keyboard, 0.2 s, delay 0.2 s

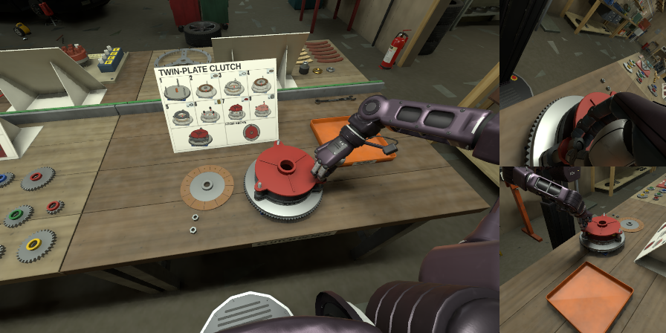R 209 467 333, 0 100 0, -91 0 -41, 10, tips 13 29 104, 20 51 104, 5 52 105, -9 36 47, -18 35 43. Base. Head -13 52. Camera 1445, 0 79 62, 100 0 0

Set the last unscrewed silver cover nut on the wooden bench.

> q16 x10
